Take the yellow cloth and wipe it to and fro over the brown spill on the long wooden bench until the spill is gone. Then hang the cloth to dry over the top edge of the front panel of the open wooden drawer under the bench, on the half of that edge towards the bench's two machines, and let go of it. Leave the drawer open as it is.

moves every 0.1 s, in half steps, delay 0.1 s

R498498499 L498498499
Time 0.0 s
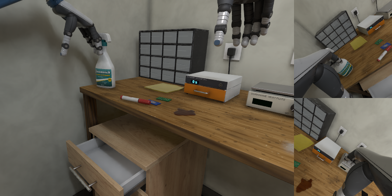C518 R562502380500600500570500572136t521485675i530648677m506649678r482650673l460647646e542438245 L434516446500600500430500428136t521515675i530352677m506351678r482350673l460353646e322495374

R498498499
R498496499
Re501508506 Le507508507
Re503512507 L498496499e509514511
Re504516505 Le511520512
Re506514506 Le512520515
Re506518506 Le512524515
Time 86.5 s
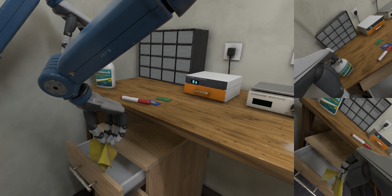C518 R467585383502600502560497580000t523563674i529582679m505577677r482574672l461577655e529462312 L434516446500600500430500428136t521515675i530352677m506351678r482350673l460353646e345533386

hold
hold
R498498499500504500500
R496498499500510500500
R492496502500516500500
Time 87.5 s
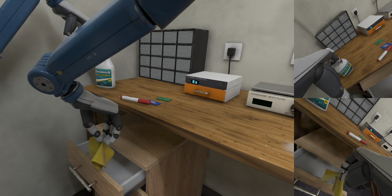C518 R465585385502600502576497565000t522563674i530582679m505577677r482574672l461577655e525468314 L434516446500600500430500428136t521515675i530352677m506351678r482350673l460353646e345533386

R487498505498536499500
R485496504499536497500
R485498504499534497500
R486498503500534500500
R487498505500534500500
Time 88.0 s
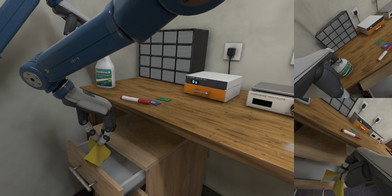C518 R461585386502600501593497537000t522563674i530581679m505577677r482574672l461577655e517477319 L434516446500600500430500428136t521515675i530352677m506351678r482350673l460353646e345533386

R487500505501534498500
R485500504499534497500
R486500503498536499500e464520521
R486500503500534500500e467506528
R487500505500534500500
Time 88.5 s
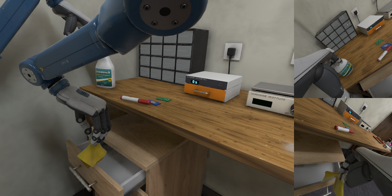C518 R457585388503600500600497506000t521563674i530581679m505578677r482574672l461577655e508484322 L434516446500600500430500428136t521515675i530352677m506351678r482350673l460353646e345533386

R487500505500534500500e465502530
R487500505498534499500e466496533
R488500507500534500500
R488500507500534500500e465532505
R488502507500534500500e461552490
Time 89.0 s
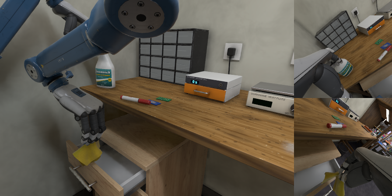C518 R454586390502600500597498476000t521563674i530581679m505578677r482574672l461577655e500485328 L434516446500600500430500428136t521515675i530352677m506351678r482350673l460353646e345533386

R488502504498534499500e458558487
R491504503500530500500
R491504503501524498500
R493502503501518498500
R494500501501512498500
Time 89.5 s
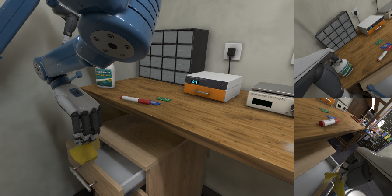C518 R452587391502600498588497453000t521563674i530581679m505578677r482574672l461577655e492495326 L434516446500600500430500428136t521515675i530352677m506351678r482350673l460353646e346533387

R498498499502506501500
R499498497502502501500
hold
hold
hold
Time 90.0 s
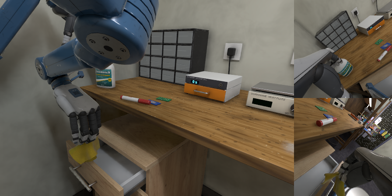C518 R451587391502600499585497448000t521563674i530581679m505578677r482574672l461577655e491496327 L434516446500600500430500428136t521515675i530352677m506351678r482350673l460353646e346533387

hold
hold
hold
hold
hold
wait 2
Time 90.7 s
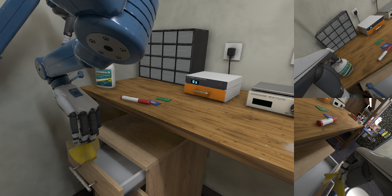C518 R451587391502600499585497448000t521563674i530581679m505578677r482574672l461577655e491496327 L434516446500600500430500428136t521515675i530352677m506351678r482350673l460353646e346533387

hold
hold
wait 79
R499504504
R498512511
R496520514
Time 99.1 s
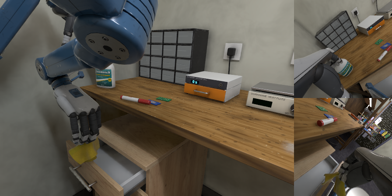C518 R451588392502600498585497448000t521563674i530581679m505578677r482574672l461577655e490496327 L434516446500600500430500428136t521515675i530352677m506351678r482350673l460353646e346533387

R497524512
R499526504
R504522498
R512512486e502510487
R519504479
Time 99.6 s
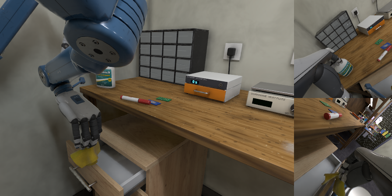C518 R451594394502600498585497448000t521563674i530581679m505578677r482574672l461577655e486498328 L434516446500600500430500428136t521515675i530352677m506351678r482350673l460353646e346533387

R526502472
R531506468
R531510468e533492486
R531514468e532480495
R529518471e529472503
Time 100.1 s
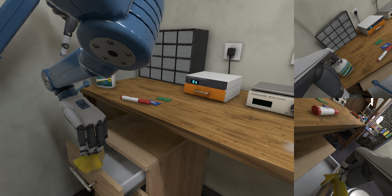C518 R458597387502600499585497448000t521563674i530581679m505578677r482574672l461577655e493498323 L434516446500600500430500428136t521515675i530352677m506351678r482350673l460353646e345533386

R530520470e527474503
R525524471
R522524474
R517526478
R513524485
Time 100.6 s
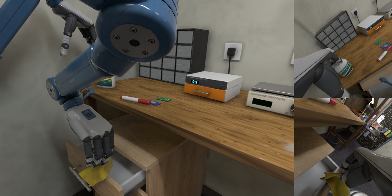C518 R464603381502600499585497448000t521563674i530581679m505578677r482574672l461577655e500494321 L434516446500600500430500428136t521515675i530352677m506351678r482350673l460353646e345533387

R505514489
hold
hold
R500498500
hold
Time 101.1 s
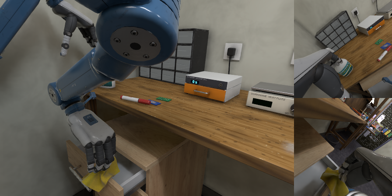C518 R465606379502600499585497448000t521563674i530581679m505578677r482574672l461577655e500496320 L434516446500600500430500428136t521515675i530352677m506351678r482350673l460353646e345533387

hold
hold
hold
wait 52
R502506497
R506512494
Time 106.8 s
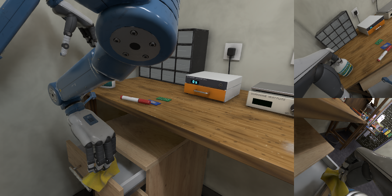C518 R465606379502600499585497448000t521563674i530581679m505578677r482574672l461577655e500496320 L434516446500600500430500428136t521515675i530352677m506351678r482350673l460353646e345533387

R508518496
R509516497
R507516497
R505512496
R502508497
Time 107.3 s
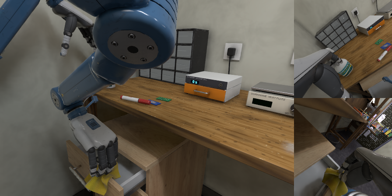C518 R467610379502600498585497448000t521563674i530581679m505578677r482574672l461577655e499497319 L434516446500600500430500428136t521515675i530352677m506351678r482350673l460353646e345533387

hold
hold
hold
R499498497
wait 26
Rt503516494i499485495m501494498r500501500l500501500
Rt502504499i500492497m500498499r500504500l500503500
Rt501490502i500501499m500504500r500509500l500509500
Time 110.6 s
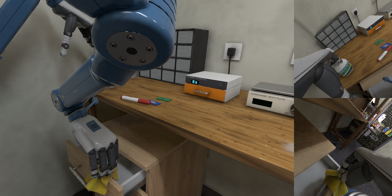C518 R467611379502600499585497448000t521563674i530581679m506578678r482574672l461577655e499497319 L434516446500600500430500428136t521515675i530352677m506351678r482350673l460353646e345533387

Rt500487502i500503499m500505500r500509500l500509500
Rt501487502m500506501
Rt500494501i500501500m500502500r500501500l500501500
Rt500496500i500503500m500503500r500503500l500503500
Ri500503500m500504500r500504500l500504500
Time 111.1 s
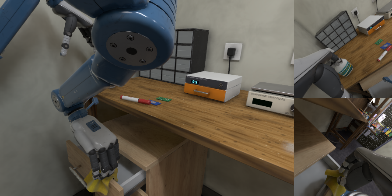C518 R467611379502600499585497448013t521549677i530583678m506583677r482583672l461586655e499497319 L434516446500600500430500428136t521515675i530352677m506351678r482350673l460353646e345533387

Rt500498500
Ri500502500
Rt500496500i500504500m500504500r500504500l500504500
Rt500496500i500504500
hold
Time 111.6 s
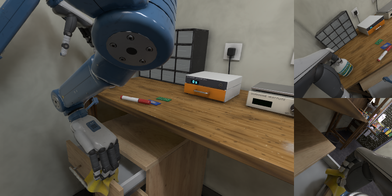C518 R467611379502600499585497448022t521545676i530588678m506589677r482590672l461593655e499497319 L434516446500600500430500428136t521515675i530352677m506351678r482350673l460353646e345533387

hold
Rt500496500i500504500m500504500r500504500l500504500
Rt500495500i500505500m500505500r500505500l500505500
hold
Rt500499500i500501500r500501500l500501500
Rt500497500i500503500m500504500r500503500l500503500
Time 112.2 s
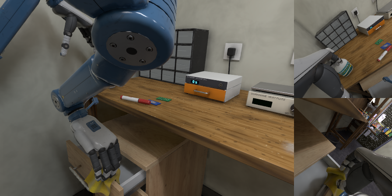C518 R467611379502600499585497448035t521538676i530595678m505594677r482596672l461599655e499497319 L434516446500600500430500428136t521515675i530352677m506351678r482350673l460353646e345533387

Rt500495500i500505500m500505500r500505500l500505500
Rr500504500
hold
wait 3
Rt501497500i500503500m500504500r500503500l500503500
Rt501495500i500504500m500505500r500505500l500504500
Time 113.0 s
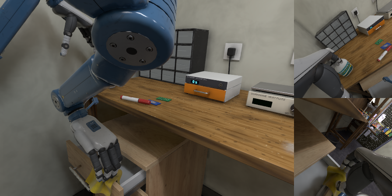C518 R467611379502600499585497448045t521533676i530600678m505599677r482600673l461603655e499497319 L434516446500600500430500428136t521515675i530352677m506351678r482350673l460353646e345533387

Rt500496500
hold
Rt500498500i500502500m500503500r500502500l500503500
Rt500495500i500505500m500505500r500504500l500505500
Rr500504500
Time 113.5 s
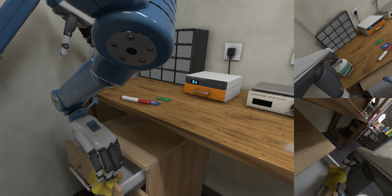C518 R467611379502600499585497448055t521528676i530605678m505605677r482606673l460609655e499497319 L434516446500600500430500428136t521515675i530352677m506351678r482350673l460353646e345533387

hold
Rt500498500i500502500m500502500r500502500l501502500
Rt500495500i500504500m500505500r500505500l501505500
Ri500504500
hold
hold
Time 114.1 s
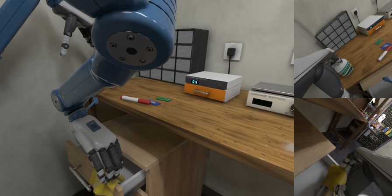C518 R467611379502600499585497448070t521521676i530612678m505612677r482613673l461616655e499497319 L434516446500600500430500428136t521515675i530352677m506351678r482350673l460353646e345533387

hold
Rt500498500i500503500m500502500r500502500l500502500
Rt500496500i500504500m500504500r500504500l500504500
hold
Rm500502501
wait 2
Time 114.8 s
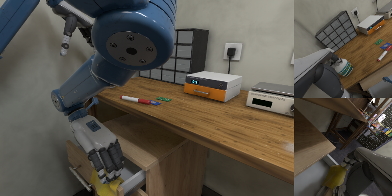C518 R467611379502600499585497448079t521516676i530616678m505617677r482618673l461621655e499497319 L434516446500600500430500428136t521515675i530352677m506351678r482350673l460353646e345533387

R499496497t500498500i500502500m500502500r500502500l500502500
R499492497
R501484498
R501476498t500497500i500503500m500503500r500503500l500502500
R500466500t501498500r500502500l500501500
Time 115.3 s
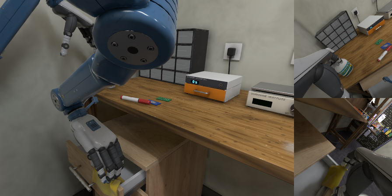C518 R467610379502600499585497448082t521515676i530618678m505618678r482619672l461623655e499497319 L434516446500600500430500428136t521515675i530352677m506351678r482350673l460353646e345533387

R500454500t501495500i499505500m500505500r500505500l500503500
R506444499t500498500i499501500m501501500r500501500l500501500
R506440494t500496500i500504500m501504500r500504500l500503500
R507436493t500498500i500501500m500501500r500501500l500501500
R505436489t500495500i500505500m500505500r500505500l500504499
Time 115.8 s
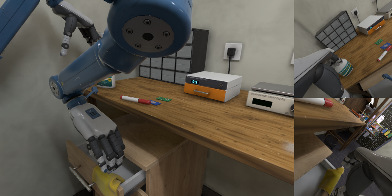C518 R468600379503600499585497448090t521510676i529622678m506622678r482623673l461626655e505491319 L434516446500600500430500428136t521515675i530352677m506351678r482350673l460353646e345533387

R508442488t500498500i500501500m500501500r500501500l500501500e527464503
R508454488t500496500i500504500m500504500r500504500l500504499
R508466491t500494500i500506500m500506500r501506500l500506498
R506482492t500491500i500510500m500510500r501510500l500508497
Rt500489500i500510500m500511500r500510500l500509496
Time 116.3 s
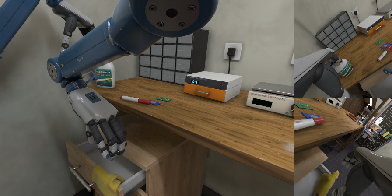C518 R470586376502600499585497448103t521504677i530629678m506629678r482630673l461632653e512484319 L434516446500600500430500428136t521515675i530352677m506351678r482350673l460353646e345533386

Ri500507500r500507500
hold
hold
R499490497500498500500r500501500e503488507
R502482494500494500500t500499500i500501500m500501500l500501499e509474511
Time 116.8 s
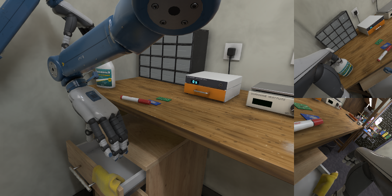C518 R470585376502600498585497448125t521493677i530640678m506640678r482640673l461640650e512484318 L434516446500600500430500428136t521515675i530352677m506351678r482350673l460353646e345533386

R504470493500488500500r500502500l500502499
R508462488500482500500r500501500
R510450485500476500500t500498500i500502500m500502500r500502500l499504498
R513444477500472500500t500499500i500501500m500501500r500501500
R516440472500472500500t500498500i500502500m500503500r500503500l499503499
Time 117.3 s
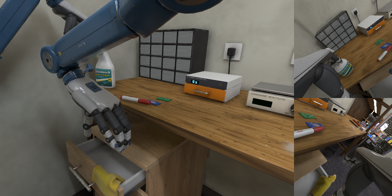C518 R472576374503600499592497461130t521491676i530642678m506641678r482642673l461640649e517476319 L434516446500600500430500428136t521515675i530352677m506351678r482350673l460353646e345533387

R517440468497470501500t500499500i500501500m500501500r500501500l499503499
R520444463497470501500t500498500i500502500m500503500r500503500l500504498e540424491
R521446461500470500500t500499500i500501500m500501500r500501500l500501500e541410494
R525448459500472500500t500498500i500502500m500503500r500503500l500503499
R527452456497472501500t500499500i500501500m500501500r500501500l500501499
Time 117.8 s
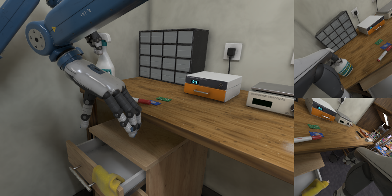C518 R476563367503600501599497484134t521488676i530644678m506644678r482645673l460644648e528458316 L434516446500600500430500428136t521515675i530352677m506351678r482350673l460353646e345533386

R531454454497472501500t500498500i500502500m500503500r500503500l500502499
R532458452498470499500t500499500i500501500m500501500r500501500l500501499
R527464456500474500500t500498499i500502499m500503499r500503500l499505498
R521470461500478500500t500499500i500501500m500501500r500501500l500502499
R515478471500484500500t500498499i500502499m500502500r500502500l500502499
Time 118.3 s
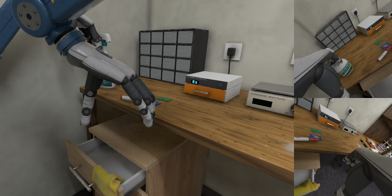C518 R484552355503600501599497512136t521486676i530645678m506648678r482649673l460647646e538443305 L434516446500600500430500428136t521515675i530352677m506351678r482350673l460353646e345533387

R511484476498488499500
R507490486m500501500
hold
R498498499500500500500
R498498499
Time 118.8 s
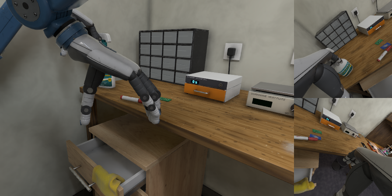C518 R486549351503600501598497519136t521485675i530649677m506649678r482650673l460647646e542438300 L434516446500600500430500428136t521515675i530352677m506351678r482350673l460353646e345533387

hold
hold
hold
hold
hold
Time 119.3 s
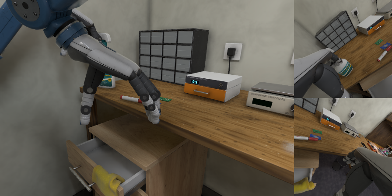C518 R486549351503600501598497519136t521485675i530649677m506649678r482650673l460647646e542438300 L434516446500600500430500428136t521515675i530352677m506351678r482350673l460353646e345533387

hold
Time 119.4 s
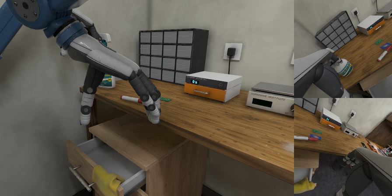C518 R486549351503600501598497519136t521485675i530649677m506649678r482650673l460647646e542438300 L434516446500600500430500428136t521515675i530352677m506351678r482350673l460353646e345533387

hold
hold
hold
hold
hold
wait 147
done
